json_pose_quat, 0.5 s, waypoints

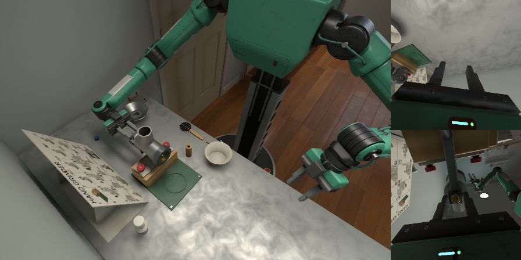R 612 -246 156, 0 100 0, -100 0 0, 32. L 482 354 263, 40 -22 -89, 53 85 3, 46. Base. Camera 889 293 864, -50 -39 -77, -64 77 2
{"right": {"position": [0.612, -0.246, 0.156], "rotation": [0.502, -0.499, 0.499, 0.500], "gripper": 0.032}, "left": {"position": [0.482, 0.354, 0.263], "rotation": [0.228, 0.271, 0.934, -0.053], "gripper": 0.046}, "base": [0.000, 0.000, 0.000]}

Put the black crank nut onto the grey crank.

{"right": {"position": [0.604, -0.284, 0.162]}, "left": {"position": [0.483, 0.354, 0.263]}}
